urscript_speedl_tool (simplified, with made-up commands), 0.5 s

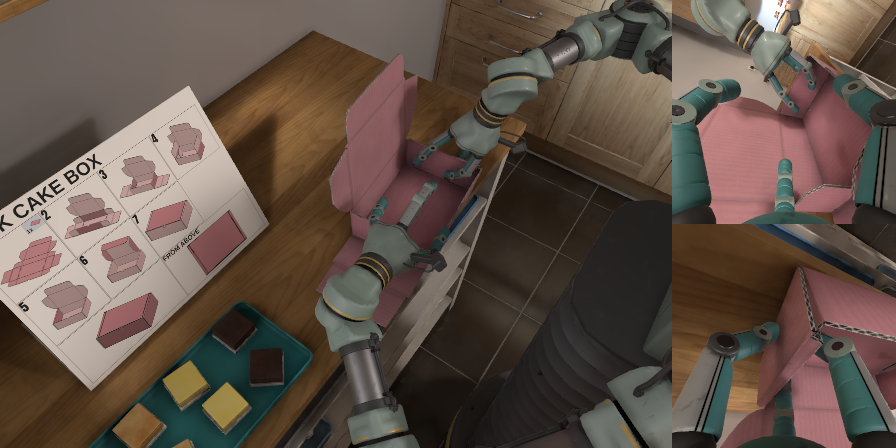R 242 790 772, -28 96 4, -66 -16 -74, 42, tips 0 -13 148, 5 7 146, -57 33 153. L 153 698 587, 55 6 83, 65 59 -48, 112, tips 0 58 150, 45 -26 146, -71 -39 146. Base. Camera 1686, 1 78 62, 100 -1 0

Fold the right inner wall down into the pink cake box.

right: speedl(in_tool([0.000, 0.000, 0.000, 0.00, 0.00, 0.00]), a=5)
right: rq_move(206)
right: set_thumb([0.000, 0.000, 0.000])
right: set_index([0.000, 0.000, 0.000])
right: set_middle([0.000, 0.000, 0.000])
left: speedl(in_tool([-0.012, -0.037, 0.071, -0.07, -0.33, 0.47]), a=5)
left: rq_move(79)
left: set_thumb([0.000, -0.005, 0.000])
left: set_index([-0.007, 0.003, 0.000])
left: set_middle([0.013, 0.007, 0.001])
set_base([0.000, 0.000, 0.000])
